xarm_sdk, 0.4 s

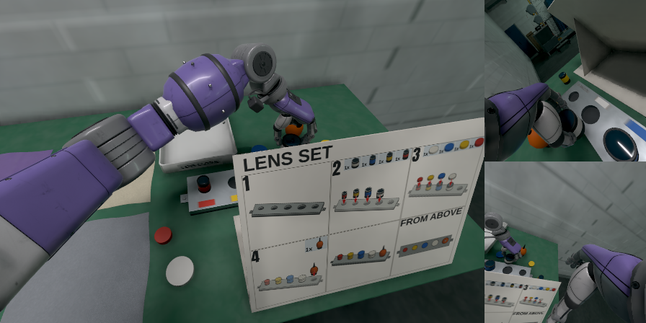R 412 -258 444, 0 0 -100, 100 0 0, 96, tips 15 -12 123, 21 106 124, 4 106 125, -13 107 122. L 578 -24 89, 0 0 -100, -23 97 0, 41, tips 14 -19 124, 23 -75 126, 6 -74 125, -10 -43 56. Base. Head 12 50. Camera 164 16 483, 63 13 -77, 21 -98 0
right.set_servo_cartesian([411.6, -257.8, 443.9, 179.9, 0.1, 90.0])
right.set_gripper_position(850)
right.move_thumb(15.0, -12.0, 123.1)
right.move_index(21.1, 105.7, 124.2)
right.move_middle(4.0, 106.2, 125.3)
right.move_ring(-12.5, 106.7, 121.6)
left.set_servo_cartesian([577.7, -23.5, 88.9, 180.0, -0.2, -166.9])
left.set_gripper_position(362)
left.move_thumb(14.3, -18.8, 124.4)
left.move_index(23.2, -74.9, 125.6)
left.move_middle(5.8, -74.4, 125.5)
left.move_ring(-9.8, -42.8, 55.7)
base.move(0.0, 0.0, 0.0)
head.move(12.0, 50.1)

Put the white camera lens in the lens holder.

right.set_servo_cartesian([411.6, -257.5, 443.8, 179.9, 0.1, 90.0])
right.move_thumb(14.9, -11.9, 123.1)
right.move_ring(-12.5, 106.6, 121.7)
left.set_servo_cartesian([550.1, -45.8, 85.1, 179.9, 0.0, -170.8])
left.set_gripper_position(234)
left.move_thumb(14.9, -36.8, 120.5)
left.move_index(22.4, -66.4, 124.3)
left.move_middle(5.5, -65.0, 123.3)
left.move_ring(-9.8, -43.1, 55.8)
